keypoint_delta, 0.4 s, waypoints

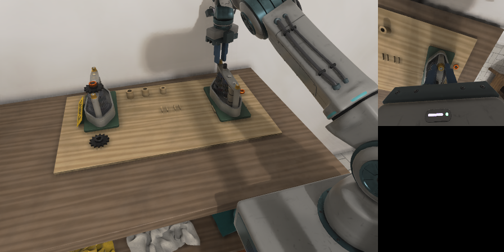R 114 467 946, 0 100 0, 82 0 57, 21. Base. Camera 613, 0 64 77, 100 1 0

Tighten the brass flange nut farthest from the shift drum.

R500500500529500482471500517 B500500500
